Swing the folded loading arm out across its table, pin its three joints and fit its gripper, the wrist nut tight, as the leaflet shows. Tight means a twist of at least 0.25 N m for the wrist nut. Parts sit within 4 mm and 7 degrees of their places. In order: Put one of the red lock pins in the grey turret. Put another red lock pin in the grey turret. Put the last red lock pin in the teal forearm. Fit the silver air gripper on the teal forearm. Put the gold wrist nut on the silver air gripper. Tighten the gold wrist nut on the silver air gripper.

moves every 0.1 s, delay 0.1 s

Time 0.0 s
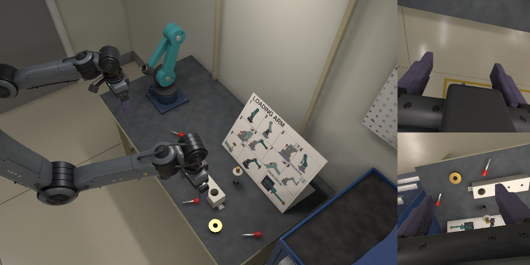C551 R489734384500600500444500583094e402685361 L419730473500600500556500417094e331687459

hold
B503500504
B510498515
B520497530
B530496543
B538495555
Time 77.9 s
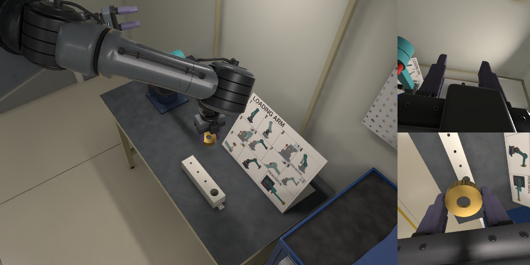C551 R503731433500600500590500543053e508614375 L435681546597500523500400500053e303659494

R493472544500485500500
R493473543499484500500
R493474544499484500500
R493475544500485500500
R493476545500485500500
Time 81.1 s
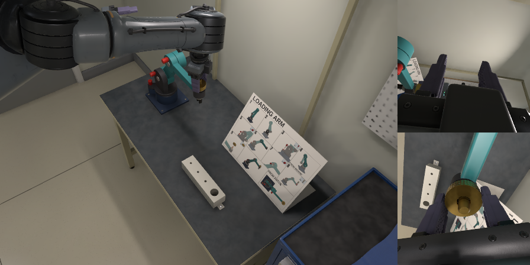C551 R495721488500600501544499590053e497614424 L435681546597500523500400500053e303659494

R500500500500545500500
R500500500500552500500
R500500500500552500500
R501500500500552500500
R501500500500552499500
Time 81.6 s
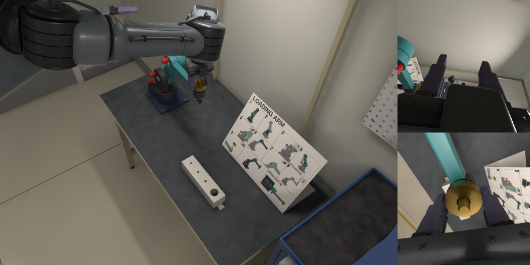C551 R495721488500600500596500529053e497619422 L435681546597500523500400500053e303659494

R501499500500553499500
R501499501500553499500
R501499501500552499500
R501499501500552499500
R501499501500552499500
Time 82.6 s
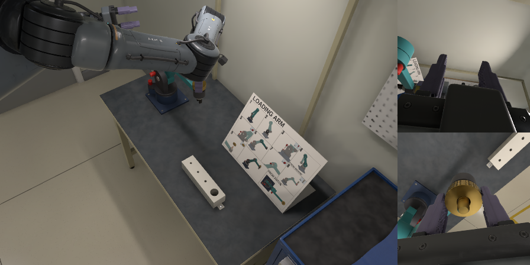C551 R494721488499600500486500401053e492630419 L435681546597500523500400500053e303659494

R502499500500553500500e499502501
R502499500499552500500
R502499500499552500500e499502500
R502499499500553500500e502500500
R502499499500552500500
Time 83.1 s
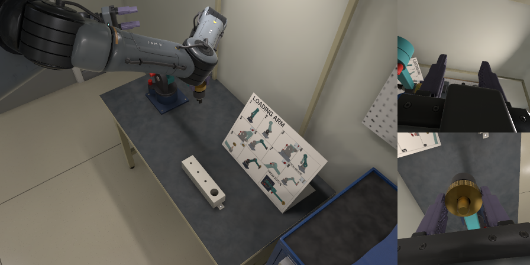C551 R494721488499600501409499458053e491632418 L435681546597500523500400500053e303659494

R502499499499552500500e500500500
R502499499499552500500
R501499499500552499500e500501499
R501499499500553499500
R501499499500549500500e499502501
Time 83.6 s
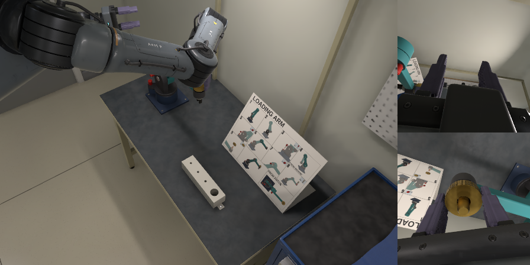C551 R495721488500600501416499554053e491633417 L435681546597500523500400500053e303659494

R501499499499530500500
R501499499500510500500
hold
hold
R501499499499500500511
hold
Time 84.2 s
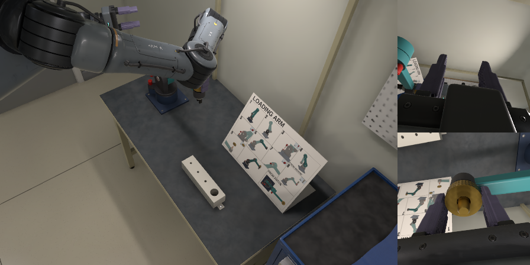C551 R495721488500600501441499581053e491634417 L435681546597500523500400500053e303659494

hold
hold
R499500501500496500500
R499500501500478500500
R499500500500459500500
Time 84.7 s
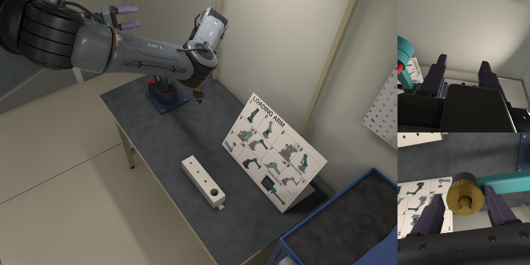C551 R495721488500600501440499580064e491634417 L435681546597500523500400500053e303659494

R500500500500450500500
R499501500500448500500
R499500501500448500500
R500500500500449500500
R500500500500449500500
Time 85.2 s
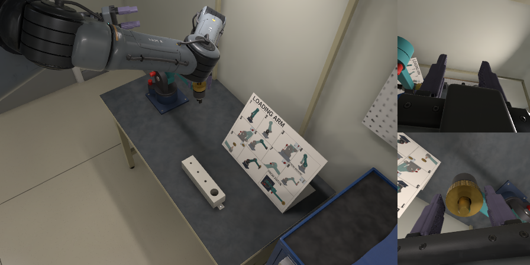C551 R495721488499600500400499502064e493630418 L435681546597500523500400500053e303659494

R500501500500448500500
R500500500500449500500
R500500499500449500500
R500500500500448500500
R500501500500448500500e504487506
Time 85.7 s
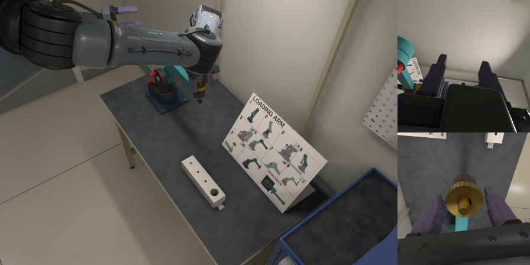C551 R495721488499600500442499419064e494625420 L435681546597500523500400500053e303659494

R500500500500449500500
R500500499500449500500
R500500499500449500500
R500500500500449500500
R500500500500449500500
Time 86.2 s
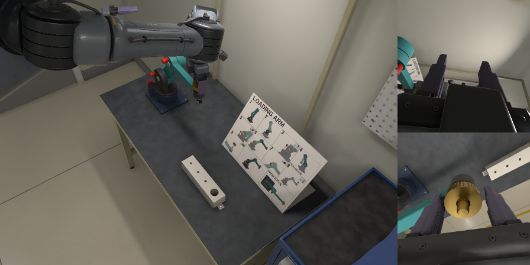C551 R495721488500600499536499407064e496619423 L435681546597500523500400500053e303659494

R500500500500448500500
R500501500500448500500
R500500500500449500500
R500500500500449500500
R500500500500449500500
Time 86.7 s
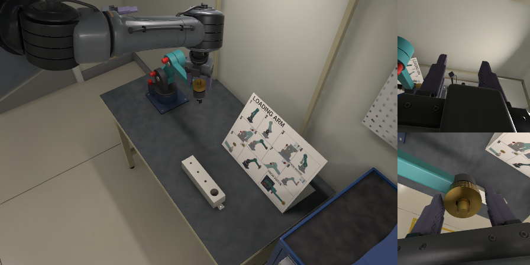C551 R495721488501600499597499478064e497614425 L435681546597500523500400500053e303659494

R500500500500449500500e500485507
R500500500500452500500
R501500500500470500500
hold
hold
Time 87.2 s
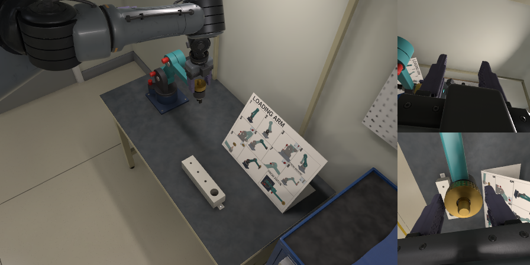C551 R495722488501600500581499558064e497607428 L435681546597500523500400500053e303659494

R500500501500500500460
R500500500500500500460
R500500500500500500460
hold
hold
R500500501500500500460
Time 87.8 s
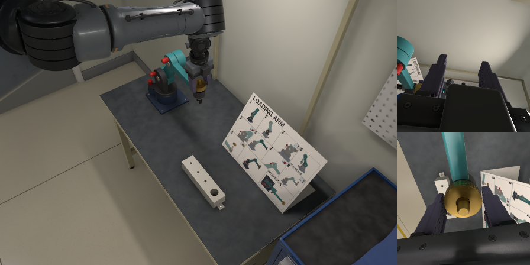C551 R495722487501600500581499559053e497607428 L435681546597500523500400500053e303659494

R500500501500504500490
R500500501500522500490
R500500501500541500490
R500500501500550500500
R500500501500552500500
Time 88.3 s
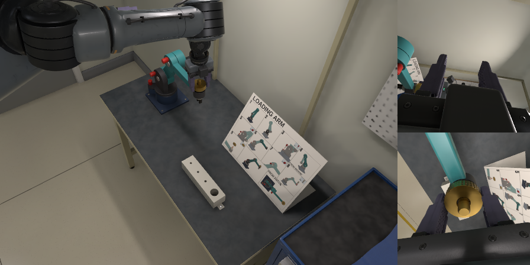C551 R495722487501600500595500531053e497610427 L435681546597500523500400500053e303659494

R501500501500553499500
R501499501500553499500
R501499501500552499500
R501499501500552499500
R502499501500552499500
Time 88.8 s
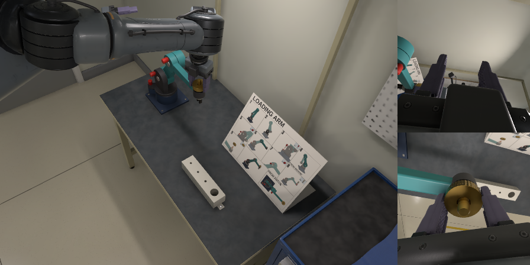C551 R494722487499600499578500438053e496617424 L435681546597500523500400500053e303659494

R502499501500552499500
R502499501500551499500
R502499501499551499500
R502499500499552500500e497507498
R502499500500552500500
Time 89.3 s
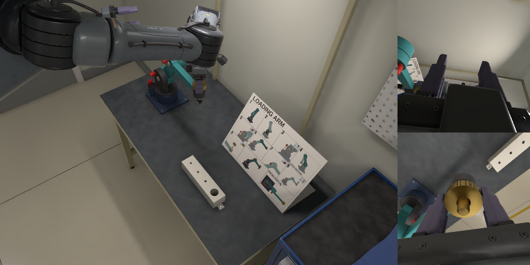C551 R494722488499600500492500400053e495623421 L435681546597500523500400500053e303659494

R502499500499551500500
R502499500499552500500
R502499500500552500500
R502499499500551499500
R502499499499551499500
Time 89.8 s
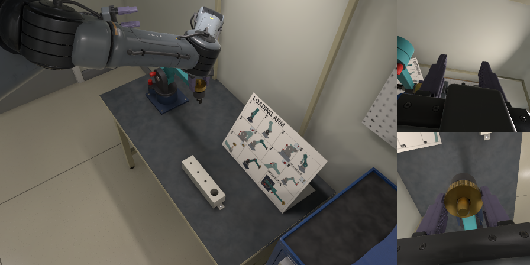C551 R494722488499600500412499452053e493628419 L435681546597500523500400500053e303659494

R502499499499552500500
R502499499500552500500
R501499499500551499500e498506496
R501499498500551500500
R501499499500548500500
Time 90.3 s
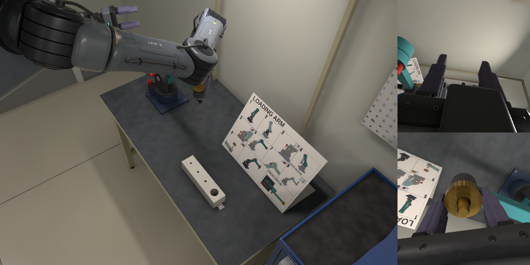C551 R495722488499600501411499546053e491633418 L435681546597500523500400500053e303659494

R501499499499530500500
hold
R501499499500502500500
hold
hold
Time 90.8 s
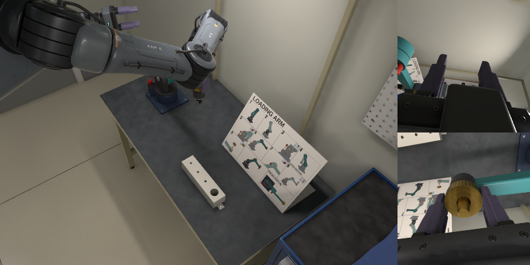C551 R495722488499600501441499581053e490635417 L435681546597500523500400500053e303659494

R500499499500499500511
hold
hold
hold
R500500500500496500500
R500500500500478500500
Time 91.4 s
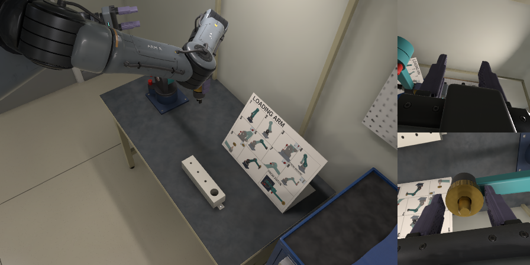C551 R495722488500600501441499581064e490635417 L435681546597500523500400500053e303659494

R500500500500459500500
R500500501500450500500
R500500501500449500500
R499500500500449500500
R499500500500448500500
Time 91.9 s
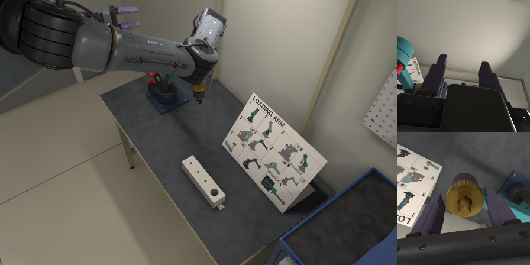C551 R495722488499600500403499522064e492631418 L435681546597500523500400500053e303659494

R500500500500448500500
R500499500500449500500
R499500500500449500500e505488504
R499500500500449500500
R500500500500449500500
